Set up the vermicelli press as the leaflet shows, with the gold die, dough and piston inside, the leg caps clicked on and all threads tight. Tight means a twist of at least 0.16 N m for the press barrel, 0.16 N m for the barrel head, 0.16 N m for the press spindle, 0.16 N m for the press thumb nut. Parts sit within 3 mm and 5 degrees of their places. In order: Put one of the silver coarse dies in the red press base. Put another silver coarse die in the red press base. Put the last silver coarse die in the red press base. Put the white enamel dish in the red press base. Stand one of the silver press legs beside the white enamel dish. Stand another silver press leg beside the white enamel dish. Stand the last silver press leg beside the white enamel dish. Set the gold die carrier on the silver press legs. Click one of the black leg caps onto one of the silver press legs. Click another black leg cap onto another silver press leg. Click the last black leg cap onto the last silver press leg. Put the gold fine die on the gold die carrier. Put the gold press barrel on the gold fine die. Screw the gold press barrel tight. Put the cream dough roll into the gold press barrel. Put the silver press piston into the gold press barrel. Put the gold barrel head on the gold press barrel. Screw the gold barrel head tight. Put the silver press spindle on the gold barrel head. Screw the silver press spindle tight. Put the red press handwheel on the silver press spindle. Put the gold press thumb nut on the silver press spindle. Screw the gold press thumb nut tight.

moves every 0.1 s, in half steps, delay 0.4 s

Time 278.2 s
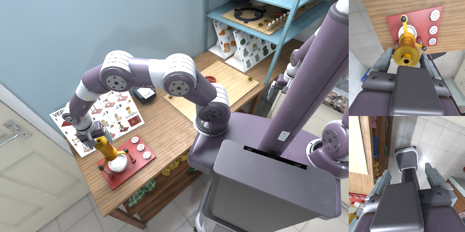C553 R606676395500600501590500457094e605561358 L398678353499600501582501558078e455580352

L502498500502398500500
L502498500504398500500
L502498500502398500500
L502498500502398498500
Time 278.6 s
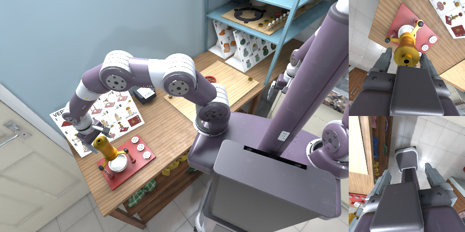C553 R606676395500600501590500457094e605561358 L398678353499600500517500599078e455580352

L502498500502398500500
L502498498502398500500
L502498498502398500500
L502498500502398500500
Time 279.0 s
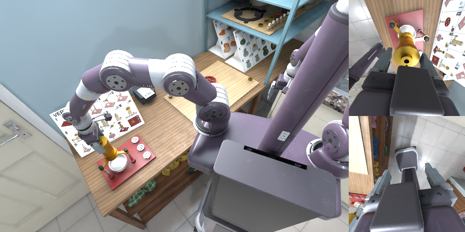C553 R606676395500600501590500457094e605561358 L398678353499600501451499587078e455580352

L502498500502398500500
L502498500502398500500
L502498500502398500500
L502498500502398500500
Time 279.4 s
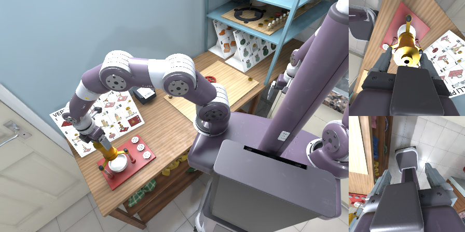C553 R606676395500600501590500457094e605561358 L398678353499600500404499527078e455580352

L502498498502398500500
L502498498502398500500
L502496500502398500500
L502496500502406500500
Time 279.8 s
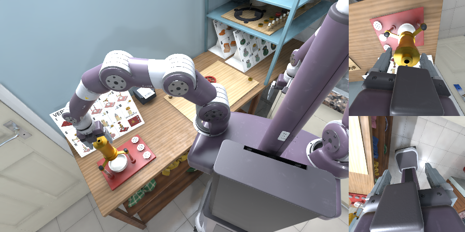C553 R606676395500600501590500457094e605561358 L398678353499600501418499443078e455580352

L502498500500442500500
L504500498500480500500
hold
L502498498500500500475
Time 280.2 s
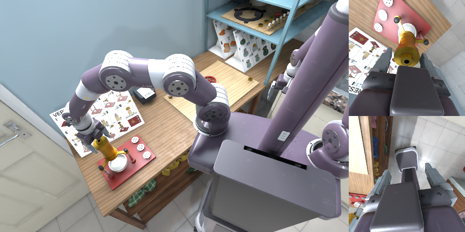C553 R606676395500600501590500457094e605561358 L398678353499600501470500405078e455579352

hold
L502498500
L502498500500502500500
hold
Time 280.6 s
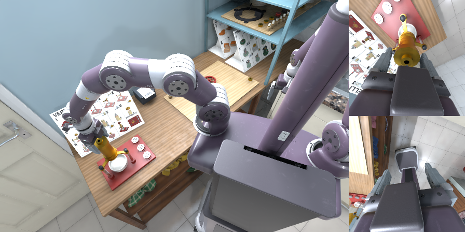C553 R606676395500600501590500457094e605561358 L398678353499600501479500402078e455579352

hold
L502498500500544500500
L502498500498586500500
L502498498498600500500
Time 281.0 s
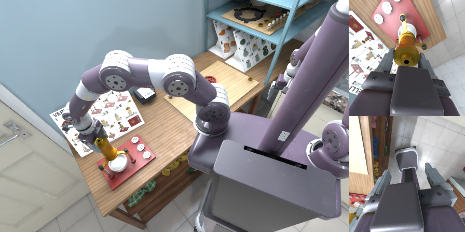C553 R606676395500600501590500457094e605561358 L398678353499600501478500402066e455580352

L502498498498602502500
L502498498498602502500
L500498498498602502500
L500498500498602504500
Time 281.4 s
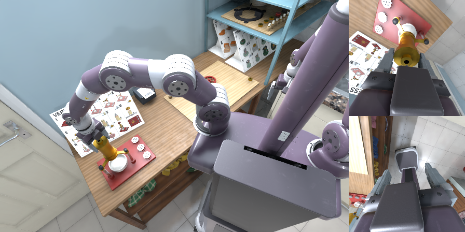C553 R606676395500600501590500457094e605561358 L398678353499600501433500426066e454580352

L500498500498604504500
L500498500498602504500
L500498500498602504500
L500498500500602504500
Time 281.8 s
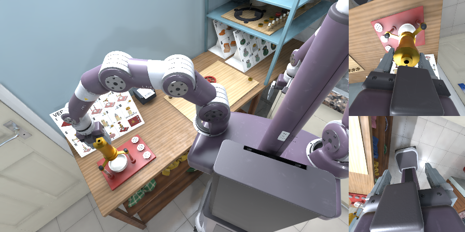C553 R606676395500600501590500457094e605561358 L398678353500600501400500495066e454580352

L500498500500602504500
L500498500500600502500
L500498500500600502500
L502498500500602502500
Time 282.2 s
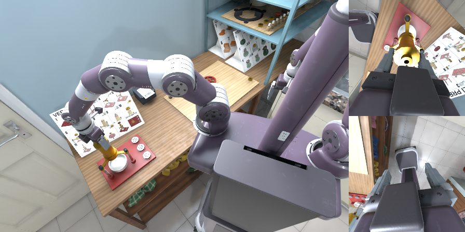C553 R606676395500600501590500457094e605561358 L398678353500600500426500567066e454580352

L502498500500602502500
L502498500500602502500
L502498500498602502500
L502498500498602502500
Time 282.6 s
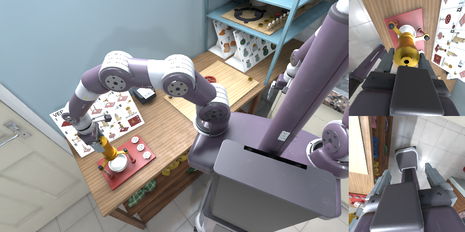C553 R606676395500600501590500457094e605561358 L398679353499600501494499600066e454580352

Re500500502 L502498500498602502500e504508502
L502498500496602502500
L502498500496602504500
L502498500498602504500
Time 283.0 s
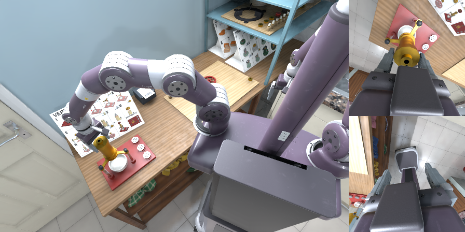C553 R606676395500600501590500457094e605561358 L398679353499600502573499568066e454580352

L502498500498602504500
L502498500498602504500
L502498500500602504500
L502498500500602504500
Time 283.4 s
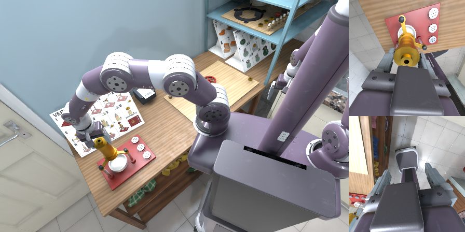C553 R606676395500600501590500457094e605560359 L398679353500600501600500498066e454581352

L502498500500602504500
L502498500500602504500
L502498498500594502500
L502498500502558502500
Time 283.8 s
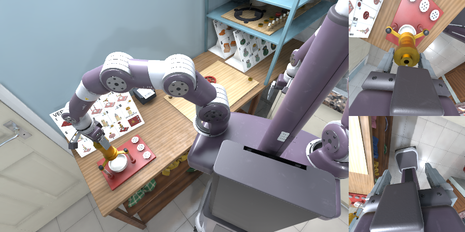C553 R606676395500600501590500457094e605560359 L398679353500600500569500428066e455581352

L502498500502520502500
hold
hold
L502498500502500500514
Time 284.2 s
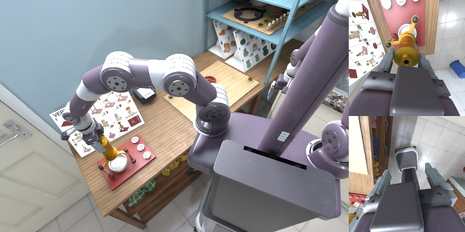C553 R606676395500600501590500457094e605560359 L398679353499600500521500402066e455581352

L502498500502500500512
hold
hold
L502498498500492500500
L502498498500456500500
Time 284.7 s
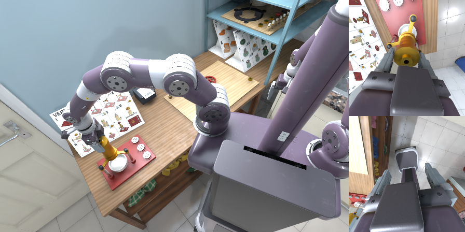C553 R606676395500600501590500457094e605560359 L398679353499600500520501402080e455580352

L502498500502418500500
L502498500502402500500
L502498500502400498500
L502498500502398498500
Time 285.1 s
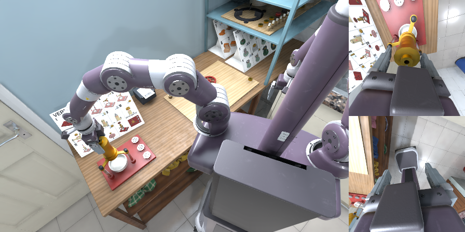C553 R606676395500600501590500457094e605560359 L398679353499600501527501404079e455580352

L502498498500398500500
L502498498500398500500
L502498500502398500500
L502498500502398498500
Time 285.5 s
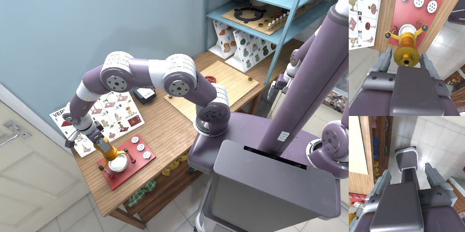C553 R606676395500600501590500457094e605560359 L398679353499600501585501447078e455580352

L502498498502398498500
L502498498502398500500
L502498500502398500500
L504498500502398500500
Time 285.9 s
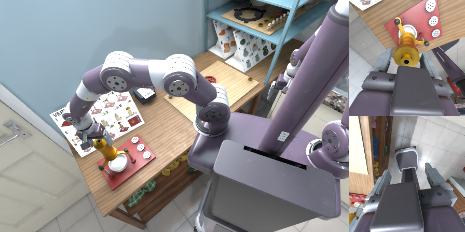C553 R606676395500600501590500457094e605560359 L398679353499600501595501532078e455580352

L502498500502398500500
L502498500502398498500
L502498498502398498500
L502498498502398500500
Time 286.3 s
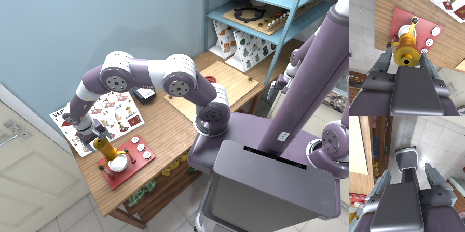C553 R606676395500600501590500457094e605560359 L398679353499600501553500585078e455580352

L502498500502398500500
L502498500502400500500
L502498498502398500500
L502496498502398500500
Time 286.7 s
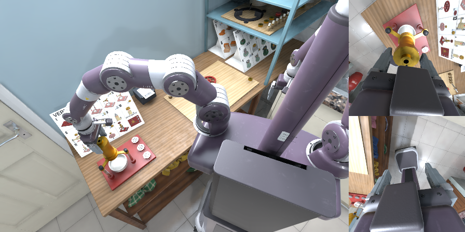C553 R606676395500600501590500457094e605560359 L398679353499600501478499598078e455580352

L502496500502398500500
L502498500502398500500
L502498500502400500500
L502498498502400500500
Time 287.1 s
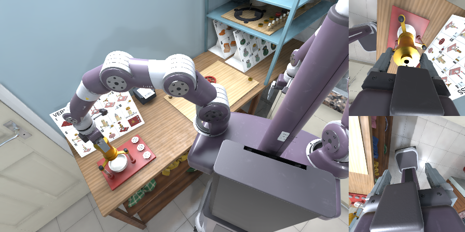C553 R606676395500600501590500457094e605560359 L398679353499600501411498546078e455580352

L502498498502398498500
L502498500502398498500
L500498500502398500500
L500498500500398500500
